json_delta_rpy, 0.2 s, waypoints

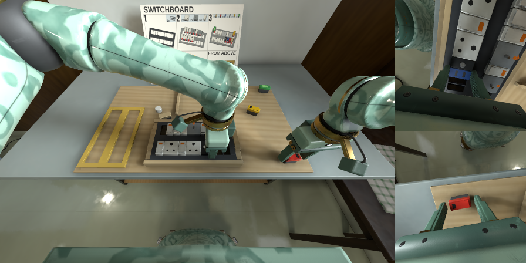R 381 -284 842, -1 0 -100, -11 99 0, 60. L 408 -43 850, 0 0 -100, 100 0 0, 44. Base. Head 0 54. Camera 214 0 1198, 58 0 -81, 0 -100 0

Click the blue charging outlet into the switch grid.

{"right": {"position": {"x": 0.6, "y": -0.2, "z": -0.3}, "rotation": {"roll": 0.0, "pitch": 0.1, "yaw": 0.0}}, "left": {"position": {"x": 0.4, "y": -0.1, "z": -8.4}, "rotation": {"roll": 0.0, "pitch": -0.1, "yaw": 0.0}, "grip": 0.32}, "base": {"forward": -0.1, "left": -0.1, "turn_left": 0.0}}
